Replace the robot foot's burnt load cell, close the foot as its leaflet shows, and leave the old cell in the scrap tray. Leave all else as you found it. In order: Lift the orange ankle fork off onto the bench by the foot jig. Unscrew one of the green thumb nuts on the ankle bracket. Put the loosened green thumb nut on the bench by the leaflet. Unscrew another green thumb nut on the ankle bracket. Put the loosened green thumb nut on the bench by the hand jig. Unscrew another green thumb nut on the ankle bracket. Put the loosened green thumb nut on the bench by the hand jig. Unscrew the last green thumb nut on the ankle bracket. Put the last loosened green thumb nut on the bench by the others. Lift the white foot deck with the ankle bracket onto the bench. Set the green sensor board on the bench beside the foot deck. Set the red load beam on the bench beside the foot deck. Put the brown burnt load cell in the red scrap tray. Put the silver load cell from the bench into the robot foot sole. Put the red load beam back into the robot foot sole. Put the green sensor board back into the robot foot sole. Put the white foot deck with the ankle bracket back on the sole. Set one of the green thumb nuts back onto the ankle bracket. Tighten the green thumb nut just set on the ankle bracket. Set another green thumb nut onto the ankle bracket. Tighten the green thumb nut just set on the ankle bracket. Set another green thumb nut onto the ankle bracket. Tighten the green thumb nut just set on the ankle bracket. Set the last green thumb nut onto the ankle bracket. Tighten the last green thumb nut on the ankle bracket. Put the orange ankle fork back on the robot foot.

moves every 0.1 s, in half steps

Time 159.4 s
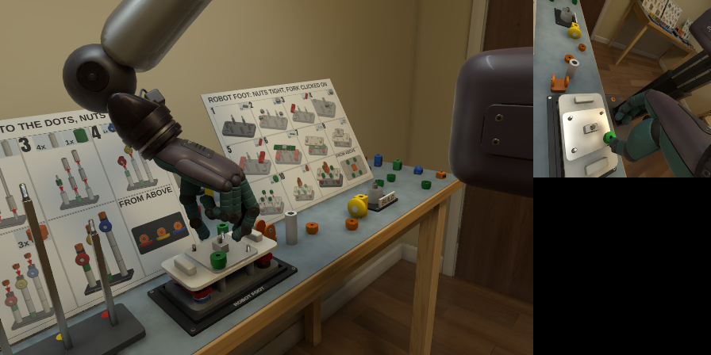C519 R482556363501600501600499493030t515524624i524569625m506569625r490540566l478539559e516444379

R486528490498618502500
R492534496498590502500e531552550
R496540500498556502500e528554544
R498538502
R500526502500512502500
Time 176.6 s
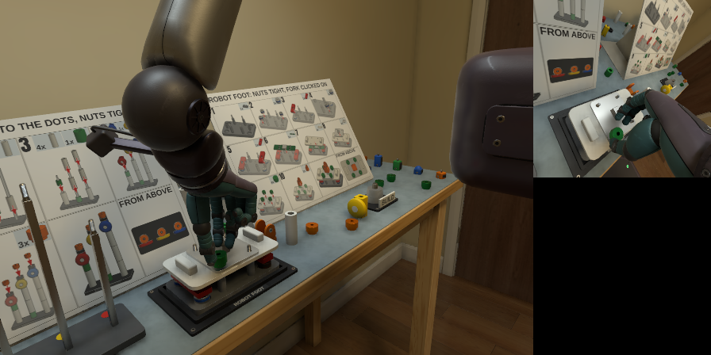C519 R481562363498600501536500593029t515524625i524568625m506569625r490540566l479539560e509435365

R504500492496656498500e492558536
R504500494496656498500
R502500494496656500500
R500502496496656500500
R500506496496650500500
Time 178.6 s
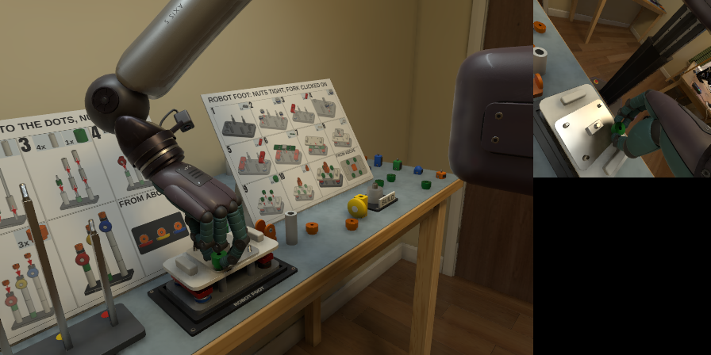C519 R481564362500600500596500472015t516532624i524562625m506562624r490540563l479539557e517454384

R506498496502366500500t501523491i498488496m499491496r500500497l501501497
R506496498502356500500t502527489i498486495m499489495
R506496498502354500500t502530487i497485495m499488495r500500497
R506496500502352500500t503531486i497484494r500501497l500500498
R506496502502352498500t502531486i497483494m500488495l500500498
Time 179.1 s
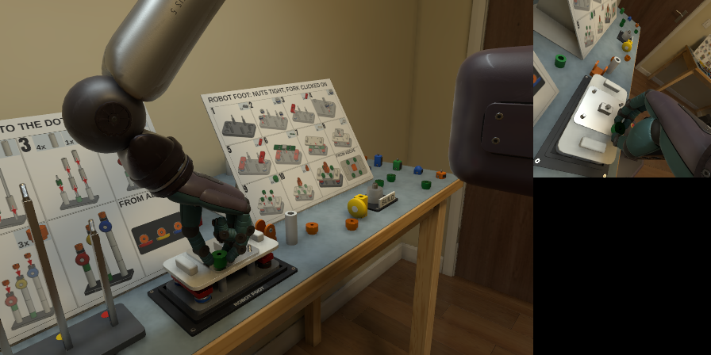C519 R482564362499600500576501564014t516533624i523562625m506560624r490540559l479540554e510447375

R506496502502352498500t502529487i498484494m500489495r500501497l500500498
R504496504502352500500t501527489i498485495m500490496l500501498
R504498504502352500500t501525491i498488496m500492497r500501498
R504498504502352500500t501522492i498489496m500494497
R504498504502354500500t501519493i499491497m500495498r499501499l500501499e540456514
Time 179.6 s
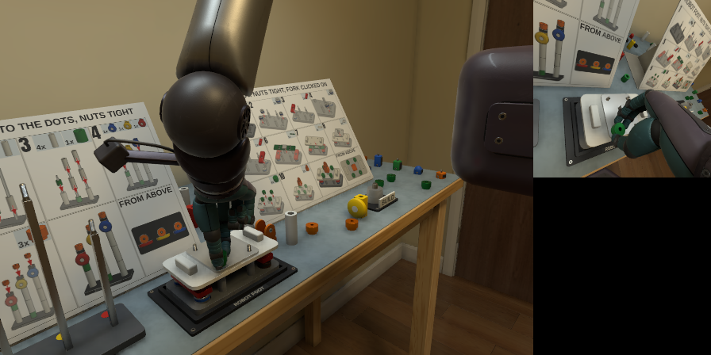C519 R482564362499600500484500599014t515531624i523561625m506560624r490541557l479541551e512437370

R504498504500354500500t501517495i499493498m500497499r499501499
R504498502500352500500t501515495i499494498m500498499r499502499e569472551
R502498502502352500500t501517495
R502498500502352500500r500501500e601492581
R502498500502352502500t502520494i499493498m500497499
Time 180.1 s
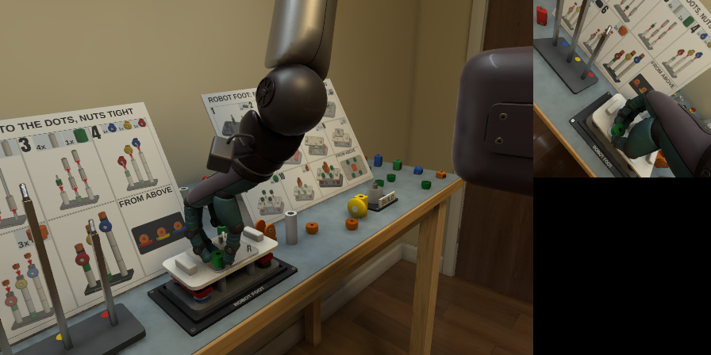C519 R481564362500600499408500538015t515530624i523560625m506560624r490543556l478542551e525431379

R502498500500352502500t502523492m500496498
R502498502500354502500
R504500502502356502500t503521493
R502500506504358502500m500496499e665660614
R502498508504360502500
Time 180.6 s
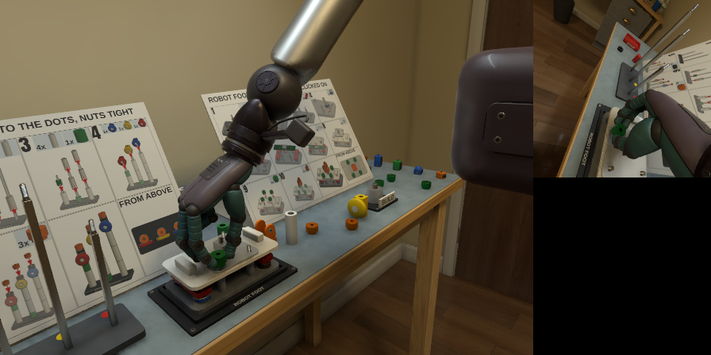C519 R481564362501600500418501442015t514530624i523560625m506560624r490543556l478542551e555445401

R500498506502360502500
R498498504498358502500
R498498502498354500500
R500498500498354500500t500518494i499491497
R502498498498364500500
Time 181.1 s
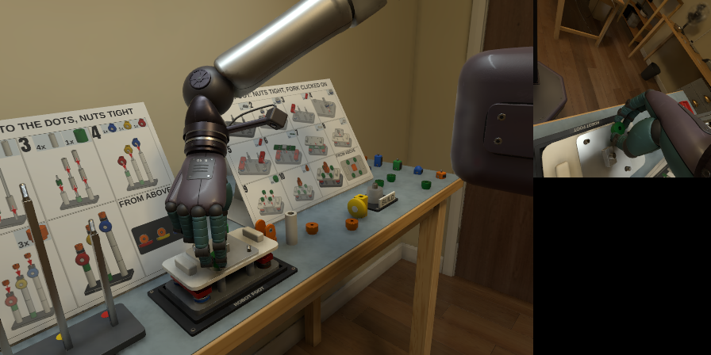C519 R481564362499600501504501400014t517532624i524562625m506561624r490543556l478542551e554470406

R504498498498380498500t499516495
R504498500498416498500i498491497
R504498500500452498500t499516495m500496498
hold
Rt498511497i499494498m500498499
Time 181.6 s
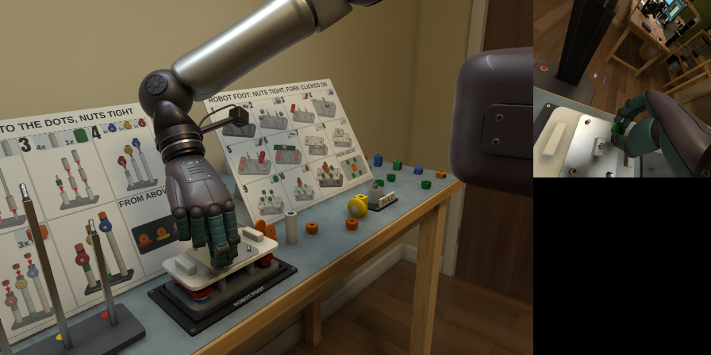C519 R481564362499600500548500412015t516532624i524562625m506561624r490543556l478542551e541472402

hold
hold
R504498498500504500500t500507498i499496499m500498499
R504496498500510500500t501501500i500499500m500499500
R504490498500534500500t501498500i500502500m500501500
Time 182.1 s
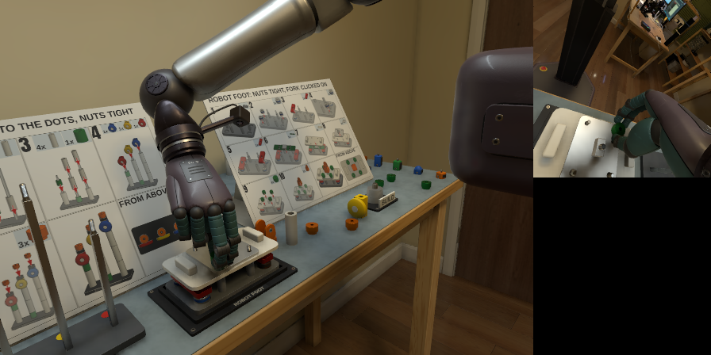C519 R481564362500600500546500411017t515530625i524562625m506562625r490543556l478542551e541471402

R502488500500560500500t501497500i500504500m500504500e558494521
R502488500500596500500t501495500i500506500m500506500r500499501l500499501
R502492500498624502500t500495499m500506500r500500503l501497503
R504496500498644502500t500497500m500503501r500499504l500499504
R502496500498652502500r500497505l500499503
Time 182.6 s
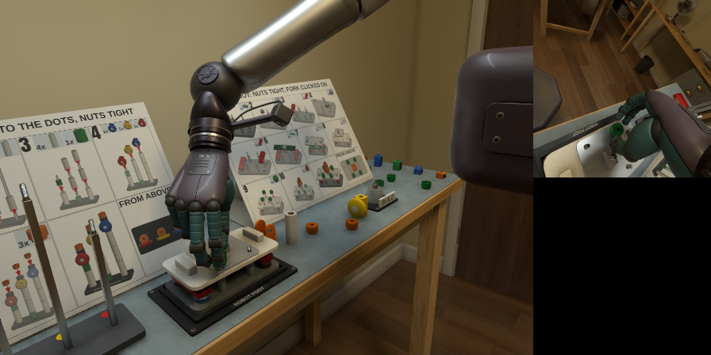C519 R481563362500600501474501404029t515525624i524568625m506569625r490542559l478540554e557467407

R502496500498650502500r500498506l500500506
R502498498498644502500r500500504
R502498496498640502500r500501503l501500504
R502496496498640502500r500500502e353334388
R500494502500642504500
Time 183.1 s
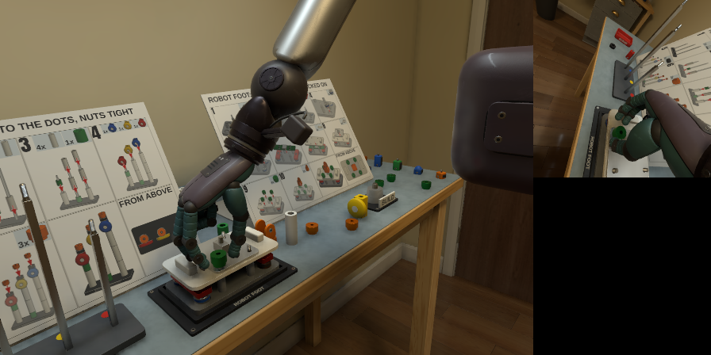C519 R481563360501600498405500470029t515525625i524569625m506568626r490541565l479539559e551440398

R500494510502644502500
R504494516506644500500
R506494514506644498500
R508496510506642498500e385488383
R508498506506642498500e405502399
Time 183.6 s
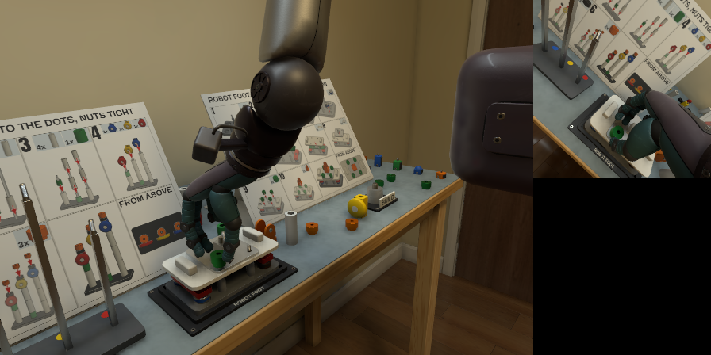C519 R481562362499600498423500564029t515525625i524569625m506568626r490540565l479539559e522428374

R508498502504642496500e425510417
R508500498502646496500e437522437
R506500496500650496500e450532461
R506500494500654496500t500501500
R506500492498656496500m500501500
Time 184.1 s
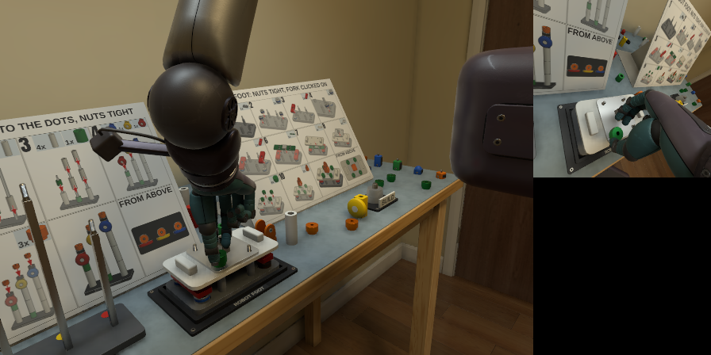C519 R481562363498600500515500599029t515524625i524569625m506568625r490540565l479539559e510432363

R506500490498656498500
R504500490498656498500
R502500492496656498500
R500500494496656500500
R500500496496656500500
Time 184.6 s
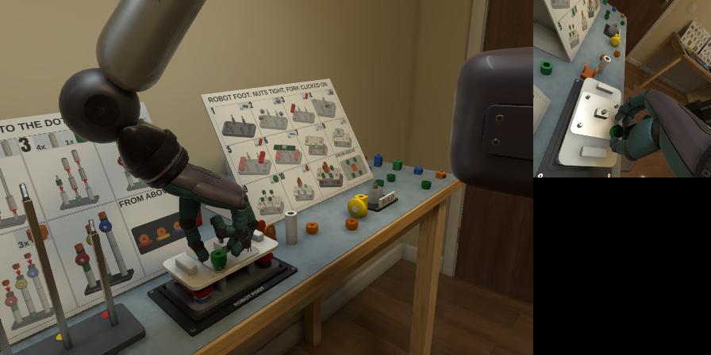C519 R482563362499600501595501533029t515525625i524568625m506569625r490540565l479539559e508442369

R500504496498654500500
R500506498496642500500e551554587
R500510498496624500500e563562595
R500506500498586500500e555548575
R500504500498550500500
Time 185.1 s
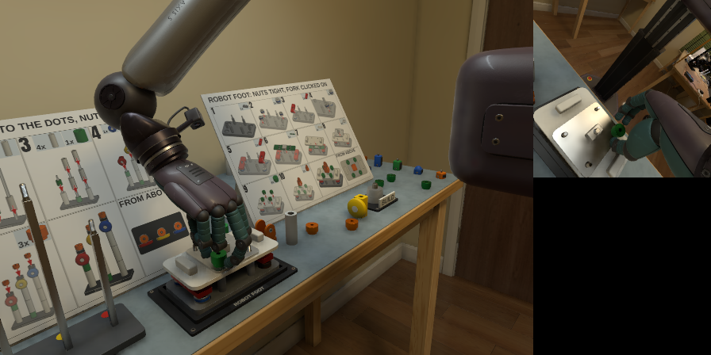C519 R482564362500600500587500450029t515525625i524568625m506569625r490540565l479539559e518452384

hold
hold
hold
hold
Rt500506500i500495500m500495500
hold
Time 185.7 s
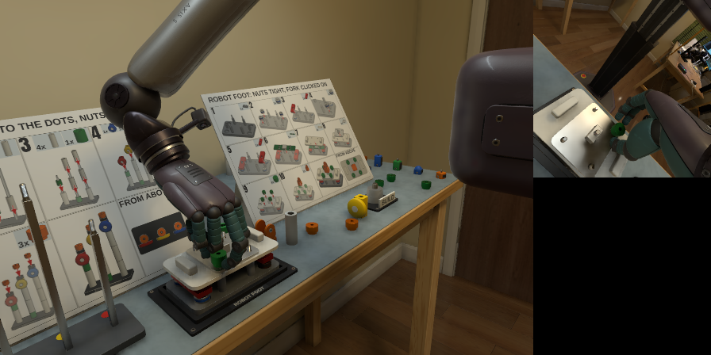C519 R481564362500600500584500445027t515526625i524568625m506568625r490540565l479539559e520453386

R502498500t500506500i500495500m500495500
Rt500503499i499499500m500499500
Rt501513496i499495498m500495498r500500499l500500499
Rt502521492i498491497m499491496r500500497l500500497
R504498498500490500500t501517495i499493498m500493497l501500497
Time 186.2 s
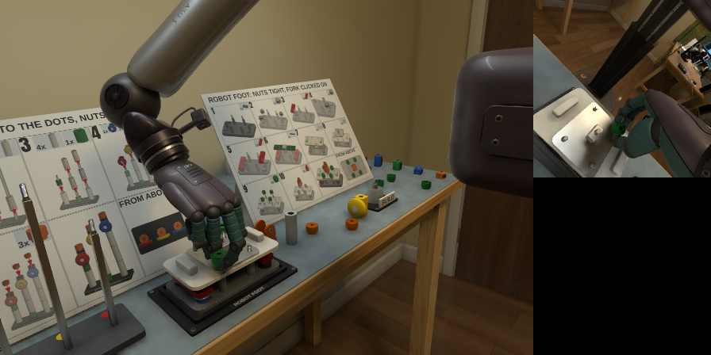C519 R481564362500600500584500446015t516533624i523562625m506563625r490540564l479539557e520453386

R502498498500470500500t502519493i499491497m499491496r500500497
R502498496500440500500t502521492i499490497m500490496r500500497l501501498
R504498496500404502500t502523491m499490495l500500498
R504498496502378500500t501525490i498488496m500489495r500500497l500500498
R506498496502362500500t501528488i498487495m500488494r500501497l500500498
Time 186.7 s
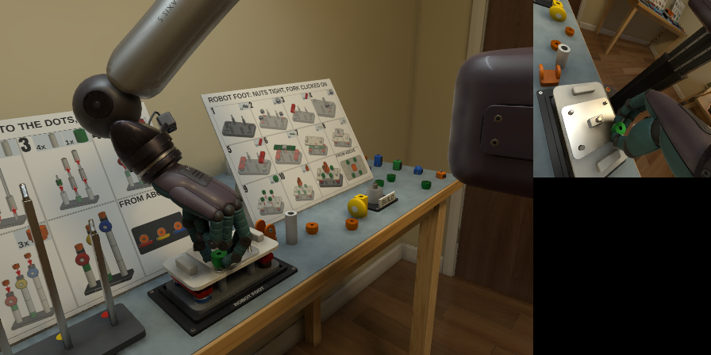C519 R481564362499600500600501497014t516533624i524561625m506562624r490540560l479540554e514452381

R506498498502354500500l500501498
R506496500502352500500t501527488i498489496m499489495r500501498l500501498
R506496500502352500500t501526489r500501498l500501498
R506498502502352498500t501524490i498491497m499490496
R506498502502352498500t501523491m500491496l500501499
